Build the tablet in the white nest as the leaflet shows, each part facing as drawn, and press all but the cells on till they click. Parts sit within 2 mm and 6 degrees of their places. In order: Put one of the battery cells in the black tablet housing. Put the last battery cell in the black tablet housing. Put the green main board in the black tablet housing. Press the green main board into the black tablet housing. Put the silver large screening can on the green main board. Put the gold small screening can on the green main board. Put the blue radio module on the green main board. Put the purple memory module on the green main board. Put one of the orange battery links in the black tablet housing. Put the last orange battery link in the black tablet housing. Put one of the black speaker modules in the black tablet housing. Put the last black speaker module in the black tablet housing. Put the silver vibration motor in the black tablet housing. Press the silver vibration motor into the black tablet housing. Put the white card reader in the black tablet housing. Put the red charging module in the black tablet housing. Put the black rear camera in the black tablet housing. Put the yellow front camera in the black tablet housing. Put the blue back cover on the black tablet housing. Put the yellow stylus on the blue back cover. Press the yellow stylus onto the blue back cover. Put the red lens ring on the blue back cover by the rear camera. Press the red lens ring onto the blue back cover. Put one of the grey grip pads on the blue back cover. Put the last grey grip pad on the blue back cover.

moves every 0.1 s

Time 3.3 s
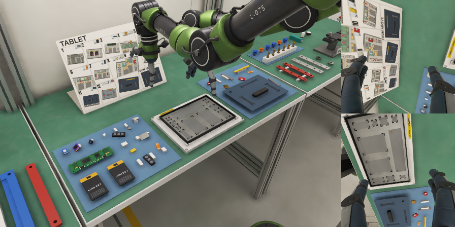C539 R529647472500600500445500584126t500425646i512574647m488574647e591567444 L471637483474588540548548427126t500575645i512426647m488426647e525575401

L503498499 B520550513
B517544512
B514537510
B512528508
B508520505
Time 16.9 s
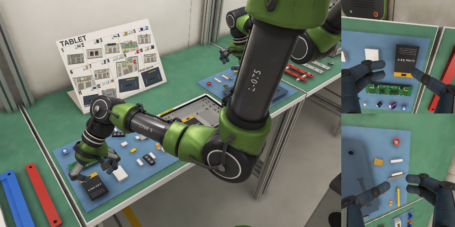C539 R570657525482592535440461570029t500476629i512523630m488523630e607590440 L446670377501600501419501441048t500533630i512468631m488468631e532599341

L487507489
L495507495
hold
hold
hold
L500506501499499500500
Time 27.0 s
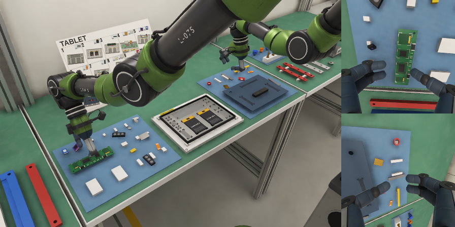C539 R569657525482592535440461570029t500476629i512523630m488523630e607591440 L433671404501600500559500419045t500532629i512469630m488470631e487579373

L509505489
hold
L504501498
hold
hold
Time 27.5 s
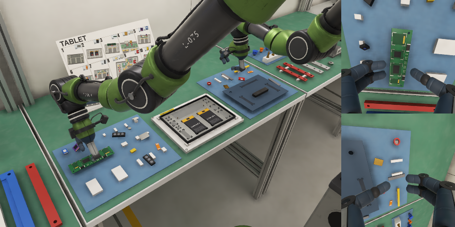C539 R570657525482592535440461570029t500476629i512523630m488523630e607591440 L436673402500600500560500420045t500532629i512469630m488470631e489581371

hold
L501505500t500496500i500504500m500504500
L501510500t500498499i500501500m500502499
L501514500500500501500t500497500i500503500m500503500
L501513500i500501500
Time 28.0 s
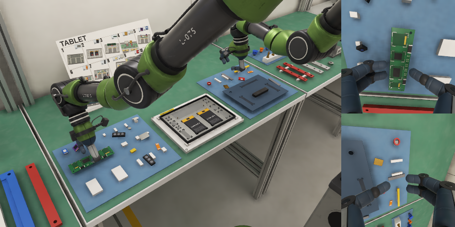C539 R570657525482592535440461570029t500476629i512523630m488523630e607591440 L435676403500600500560500420040t500529629i512472630m488472630e487579372

L501509499t500496499i500502499m500503499
L501506499t500499500i500501500m500501500
Lt500497499i500502500m500502499
Lt500496501i500504501m500504501
L502499499i500504501
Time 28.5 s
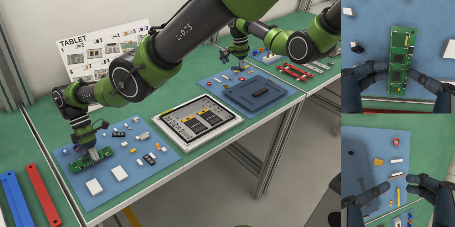C539 R570657525482592535440461570029t500476629i512523630m488523630e607591440 L435679403500600500560500420033t500525629i512475630m488475630e485577374

Lt500496501i500504501m500504501
Lt500495500i500505500m500499500
Lt500499500i500501500m500501499
Lt500498499i500502499m500503499
Lt500497498i500503498m500504499
L502498499
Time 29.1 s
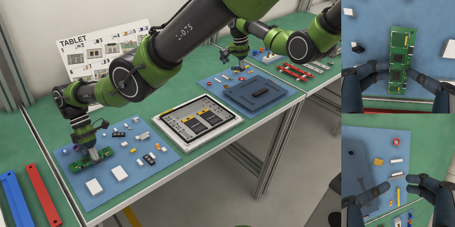C539 R570657525482592535440461570029t500476629i512523630m488523630e607591440 L435679403500600500560500420030t500524629i512477631m488476631e485577374

L502493499
L504486505
L508477515
L516475529501501501500
L526480540502500501500
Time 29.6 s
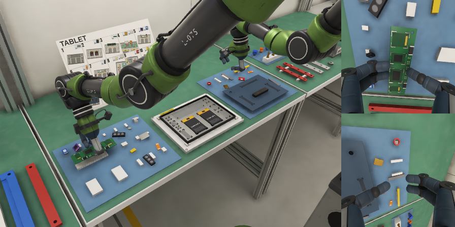C539 R570657525482592535440461570029t500476629i512523630m488523630e607591440 L438672409499600500559501419030t500524629i512477631m488477631e490580373

L534487549502500502500
L539494552503500501500
L543497553503500502500
L546499551503500501500
L551499547503500501500
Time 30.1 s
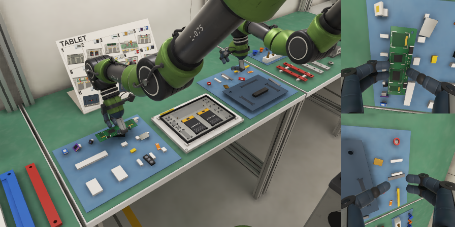C539 R570657525482592535440461570029t500476629i512523630m488523630e607591440 L455670432496600504559505420030t500524629i512477631m488477631e498581381

L556499542503500501500
L560499536503500502500
L562499532503500502500
L562499529503500501500
L562499526503500501500
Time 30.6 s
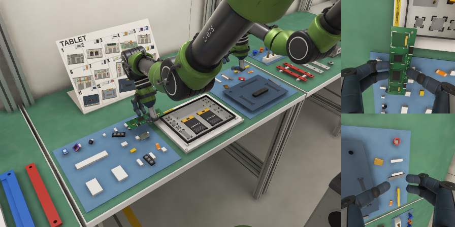C539 R570657525482592535440461570029t500476629i512523630m488523630e607591440 L481670447493600507559510420030t500524629i512477631m488477631e511584384

L562500524503500501500
L562500522503500501500
L560499521503500501500
L559499520503500501500
L555499522503500501500
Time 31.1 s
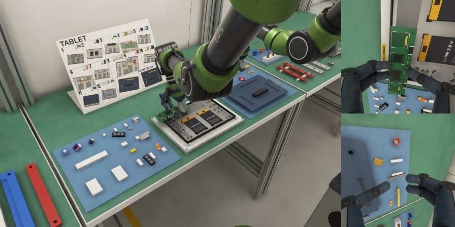C539 R570657525482592535440461570029t500476629i512523630m488523630e607591440 L507670457491599511559514420030t500524629i512477631m488477631e522587385

L550500525503500501500
L541502525
L531505521502501500500
L520507515
L510510507501500500500
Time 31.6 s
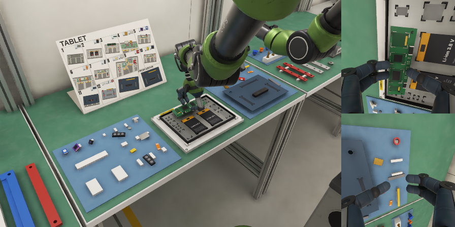C539 R570658525482592535440461570029t500476629i512523630m488523630e607591440 L522672467490599514558517420030t500524629i512477631m488477631e528582393

L504509502
hold
hold
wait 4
L499499498
hold
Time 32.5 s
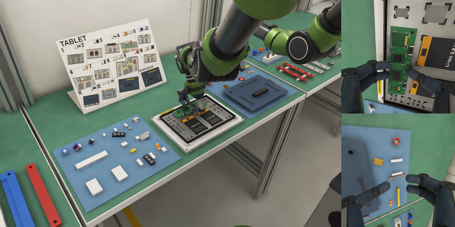C539 R570657525482592535440461570029t500476629i512523630m488523630e607591440 L522674467490599514558517421030t500524629i512477631m488477631e528581395

hold
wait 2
L498500498
L496501499
L496503499
L498505499
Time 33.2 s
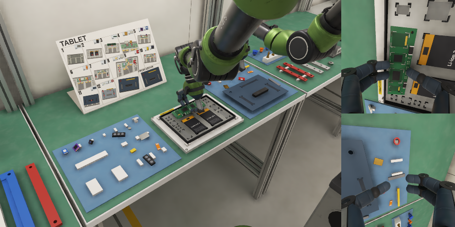C539 R570657525482592535440461570029t500476629i512523630m488523630e607591440 L521675467490599514559517421030t500524629i512477631m488477631e527580396

L500506499
L500506498
hold
L500498498
hold
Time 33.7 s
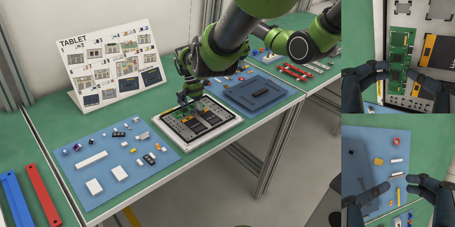C539 R570657525482592535440461570029t500476629i512523630m488523630e607591440 L521676467490599514558517421031t500523628i512476631m488476631e527579397

hold
hold
L500499498
hold
Lt500498500i500502500m500502499
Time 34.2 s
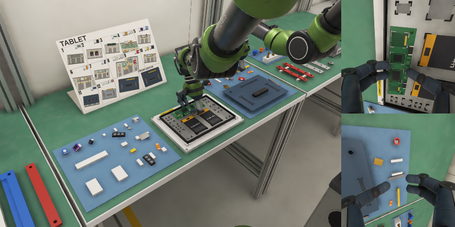C539 R570657525482592535440461570029t500476629i512523630m488523630e607591440 L521676467490599514559517421031t500524629i512476631m488476631e527579397

L500498498t500499500i500501500m500501500
L500495498t500502500i500499500m500499500
L500490497i500497500m500498500
L499488500502500501500i500498500m500497500
L496490505504500502500t500502500
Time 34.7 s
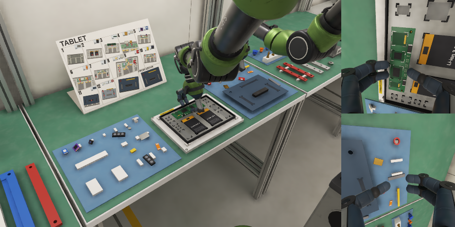C539 R570657525482592535440461570029t500476629i512523630m488523630e607591440 L521673467489598514558518421034t500525629i512474631m488475631e527581394

L493495510506500504500m500500499
L491498512506500504500
L492499511505500504500
hold
hold
